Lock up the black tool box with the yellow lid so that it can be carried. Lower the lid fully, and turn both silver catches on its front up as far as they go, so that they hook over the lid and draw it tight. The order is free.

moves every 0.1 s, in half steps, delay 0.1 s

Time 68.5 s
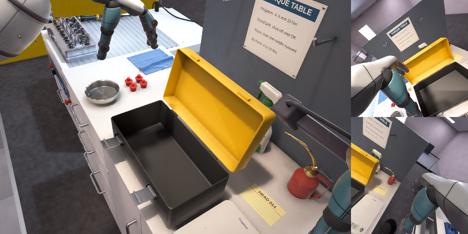C542 R560580288500600500585500553119t521487652i530630654m506630655e593577188 L475581402500600500415500447119t521514652i530370654m506370654e379597341

hold
L512502509502500499500t500497501i500503501m500504500
L530504519502500496500t500493501i500507501m500507500
L556508535505500493500t500490501i500510501m500510500
L577512549507500489500t500489500i500510500m500511500
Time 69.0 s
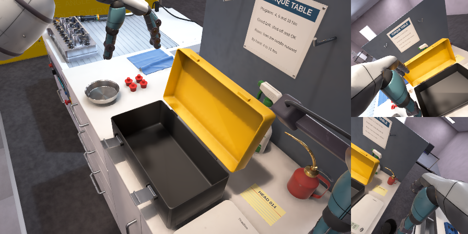C542 R560580288500600500585500553119t521487652i530630654m506630655e593577188 L479581404502600501415502447112t522508653i530376655m506375654e380595341

L588518558509500488500t500490500i500510500m500511500
L594520561509500485500t500490500i500510500m500511500
L594520561510500484500t500494500i500504500m500505500
L592520562510500484500t500494500i500503500m500505500
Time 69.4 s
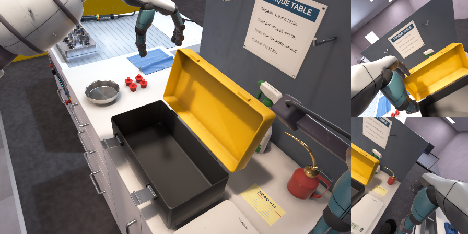C542 R560580288500600500585500553119t521487652i530630654m506630655e593577188 L498585416510599506416511447086t522496653i530389655m506389654e389589343

L587522559510500484500t500499500i500499500m500501500
L582522555510500487500t500494500i500504500m500502500
L569520545509500488500t500499500i500501500m500501500
L553516535507500489500i500499500
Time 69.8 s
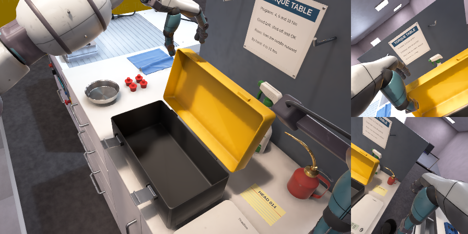C542 R560580288500600500585500553119t521487652i530630654m506630655e593577188 L516589427518598511417521448079t522491653i530391655m506391654e400585346

L529510521t500494500i500502500m500503500
Lt500501500i500502500m500501500
L501498502
hold
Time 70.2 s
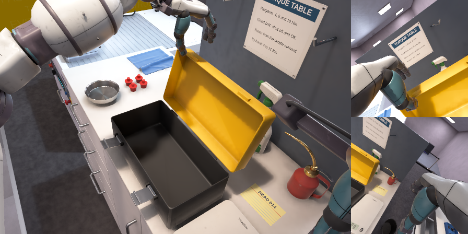C542 R560580288500600500585500553119t521487652i530630654m506630655e593577188 L522591431521597513418525449076t522489653i530393655m506393655e404585347

hold
L505524503
L513558510
L515582513
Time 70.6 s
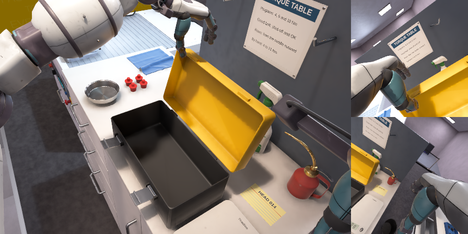C542 R560580288500600500585500553119t521487652i530630654m506630655e593577188 L523593431522597513418525449078t522491653i530393655m506393654e404586348

L513586510
L504576502
L494562492
L482540486502500499500
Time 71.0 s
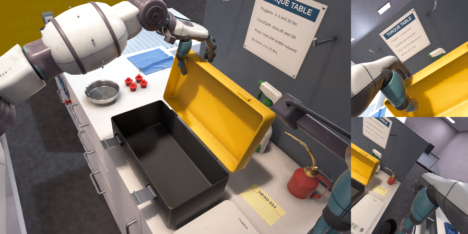C542 R560580289500600500585500553119t521487652i530630654m506630655e593577188 L525610433521597513418525449078t522491653i530393655m506393654e402592350

L471516482503500495500
L461496477504500492500
L453490473507502489500i500503500
L447488468509502485500i500505500
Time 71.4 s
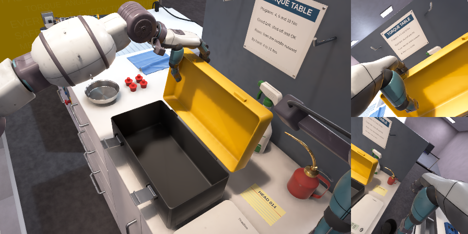C542 R560580288500600500585500553119t521487652i530630654m506630655e593577188 L519612429526595516419530449080t522491653i530389654m506393654e393601350

L440488463511504481500i500506500
L439494461512506480500i500506500
L443500463511506481500
L445504462511506481500e492664496
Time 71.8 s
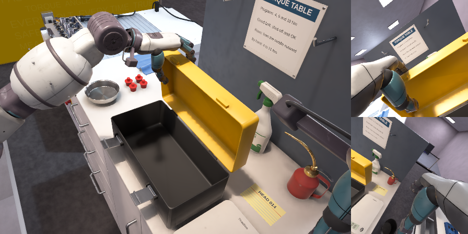C542 R560580288500600500585500553119t521487652i530630654m506630655e593577188 L507609422539589524423546455078t522491653i530394654m506393654e382627350

L438508457512506480500e499664486
L429514454513506477500e506668475
L424522455513508475500i500500501e516668465
L425532457513510475500i500498500
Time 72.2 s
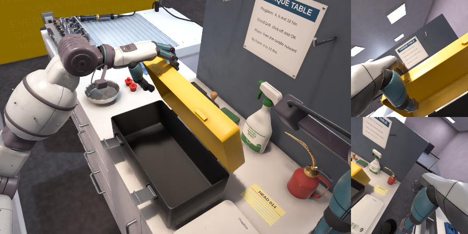C542 R560580288500600500585500553119t521487652i530630654m506630655e593577188 L495611413554579530431562463077t522491653i530395654m506393654e382662348

L431542457511512476500
L438548457511512476500
L445552462510510477500i500499500
L450556468510510480500t500498500
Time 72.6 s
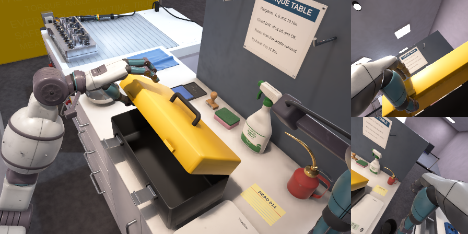C542 R560580288500600500585500553119t521487652i530630654m506630655e593577188 L482619405570564532442577474079t522493653i530393654m506393654e387694337

L458556472506510482500e518586442
L461556477506510485500e508572443
L460558478504510489500t499498500
L458558479501508492500
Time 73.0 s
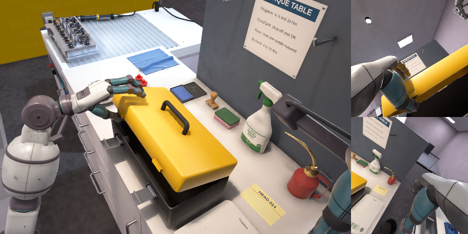C542 R560580288500600500585500553119t521487652i530630654m506630655e593577188 L474630400579552531451585482079t522492653i530393654m506393654e391715325

L464548480500508497500
L472538484500506500500t500497500
L479528489
L484526490498502501500
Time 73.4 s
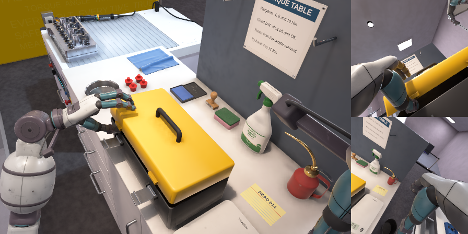C542 R560580288500600500585500553119t521487652i530630654m506630655e593577188 L467639396582550528453587485079t521492653i530393654m506393654e394724316

L489524493
L491520495
L489512493t500496500
L483504488t500498500
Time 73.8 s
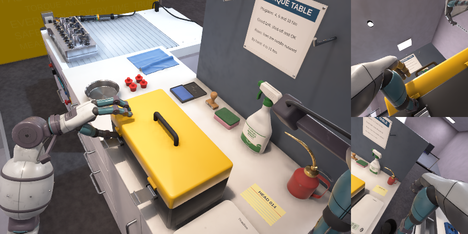C542 R560580288500600500585500553119t521487652i530630654m506630655e593577188 L465644394582550527453587484077t521490653i530393654m506393654e394727312

L466494476502502496500t500501500
L446488466503502490500
L427498456505500483500t500502500
L423518454507500479500
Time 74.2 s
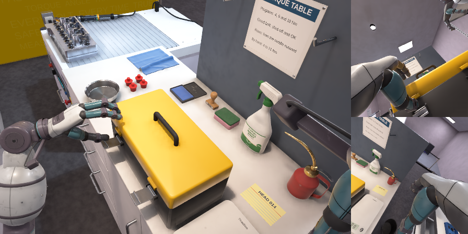C542 R560580288500600500585500553119t521487652i530630654m506630655e593577188 L456642389585546528457589486077t521490653i530393654m506393654e394729308

L443548469508500478500
L469564486507502479500
L490550497
hold
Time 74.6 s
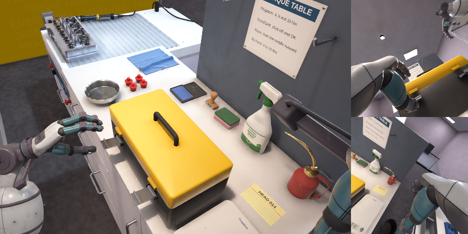C542 R560580288500600500585500553119t521487652i530630654m506630655e593577188 L446651384590531530470595490078t521491653i530393654m506393654e403740296

hold
L499498498500500500500
L505502503
L526508517
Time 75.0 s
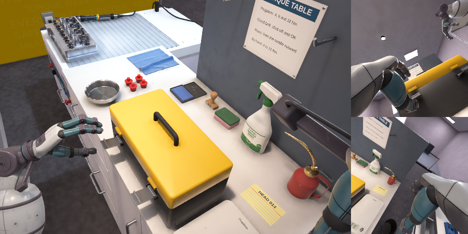C542 R560580288500600500585500553119t521487652i530630654m506630655e593577188 L446652384590531530471595491078t521491653i530393654m506393654e404742295

L545508528
L540486525
L522462516
L512446509
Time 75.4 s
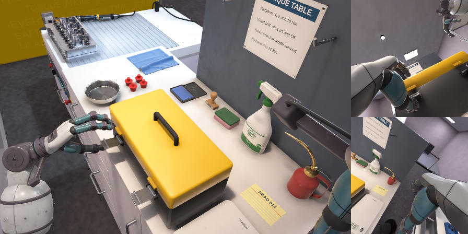C542 R560580289500600500585500553119t521487652i530630654m506630655e593577188 L453651388591531529471595491078t521491653i530393654m506393654e407741297

L513444507
R500500500 L521450511
L526462517
L526478517
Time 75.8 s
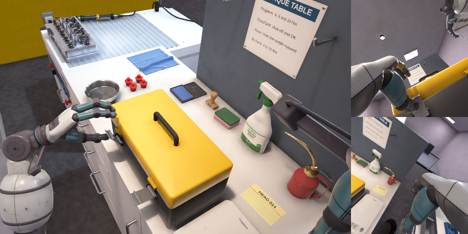C542 R560580288500600500585500553119t521487652i530630654m506630655e593577188 L457640390590531529470595491079t521492653i530393654m506393654e404736305

L522488516
L513496507
L505500496500500500500
L496506472500502500500
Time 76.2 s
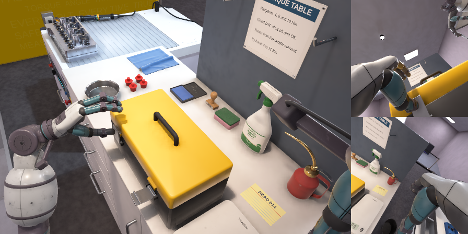C542 R560580288500600500585500553119t521487652i530630654m506630655e593577188 L461638393590531529470595491078t521492653i530393654m506393654e405734309

L495514445500506500500
L503530419500510500500
L513542406500514500500e521542436
L530546403500516500500
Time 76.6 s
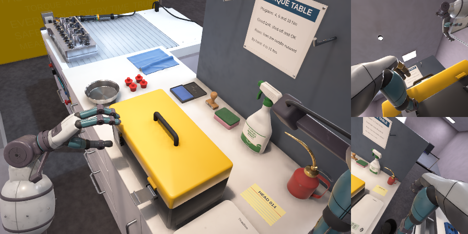C542 R560580288500600500585500553119t521487652i530630654m506630655e593577188 L460642380592531525470595492078t521492653i530393654m506393654e405738302

L543544405500518500500
L554540407500518500500
L558536409500518500500
L564528409500518500500
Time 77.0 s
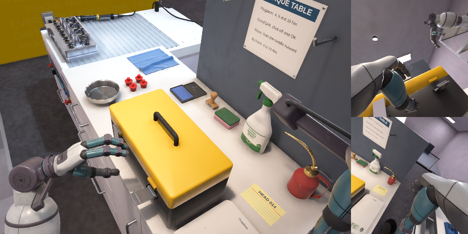C542 R560580288500600500585500553119t521487652i530630654m506630655e593577188 L469651360594531515469595496078t521492653i530393654m506393654e410746288

L566516415498516501500e528522455
L558498429498512501500
L548480447500510500500
L529464472
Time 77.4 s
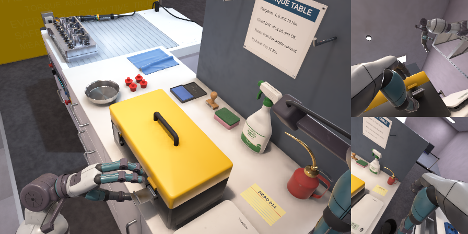C542 R560580288500600500585500553119t521487652i530630654m506630655e593577188 L481653343595531507469595498078t521492653i530393654m506393654e416751278

L515452493
L512446506
L520448510
L524460514
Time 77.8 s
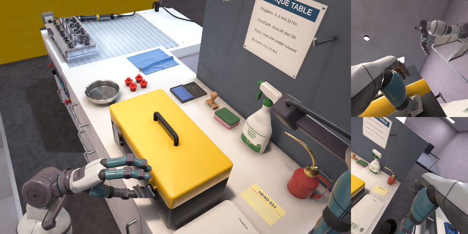C542 R560580288500600500585500553119t521487652i530630654m506630655e593577188 L485643341595532505468595499079t521492653i530393654m506393654e414748286

L525474516
L518488514t500499500
L512494509
L507498505
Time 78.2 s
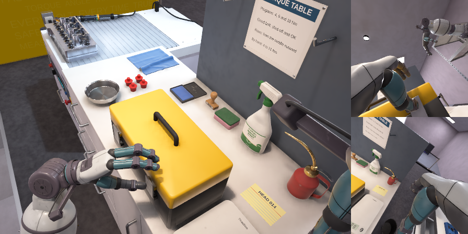C542 R560580288500600500585500553119t521487652i530630654m506630655e593577188 L490638344595532505468595499078t521491653i530393654m506393654e414745294

hold
hold
L496498498
L477488493t500503500i500497500m500497500
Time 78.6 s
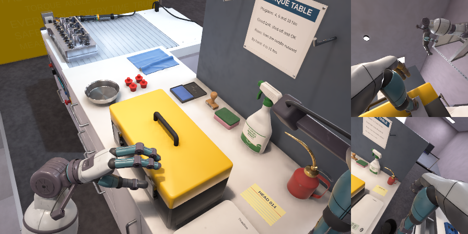C542 R560580288500600500585500553119t521487652i530630654m506630655e593577188 L490638345595531505469595499078t521491653i530393654m506393654e415745295

L455474487t500507500i500493500m500493500e484490512
L432456482t500510500i500490500m500490500
L419446477t500511500i500489500m500489500
L415448475t500511500m500489500
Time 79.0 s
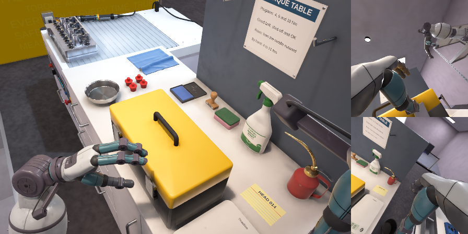C542 R560580288500600500585500553119t521487652i530630654m506630655e593577188 L480631342595531505469595499094t521499653i530384655m506385655e411743297

L423454476t500510500i500491500m500489500
L442466482t500509499m500490500
L465476487i500495500m500494500
L485488494i500497499
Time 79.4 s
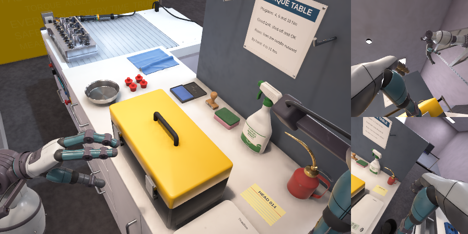C542 R560580288500600500585500553119t521487652i530630654m506630655e593577188 L465623338595531506469595499119t521512652i530373655m506371655e403737302

hold
hold
hold
L500500500
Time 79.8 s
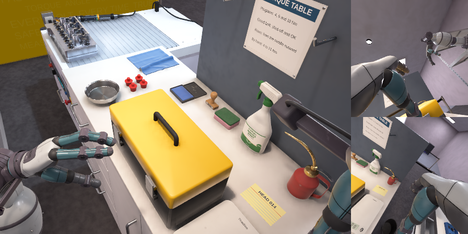C542 R560580288500600500585500553119t521487652i530630654m506630655e593577188 L464622338595531505469595499119t521513652i530372654m506370655e402736303

hold
hold
hold
hold
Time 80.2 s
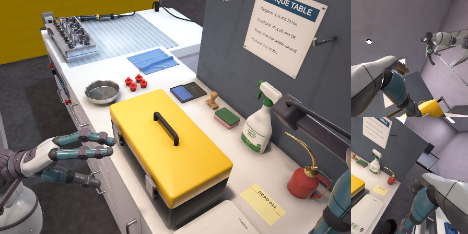C542 R560580288500600500585500553119t521487652i530630654m506630655e593577188 L464622338595531505469595499119t521514652i530372654m506370655e402736303

done
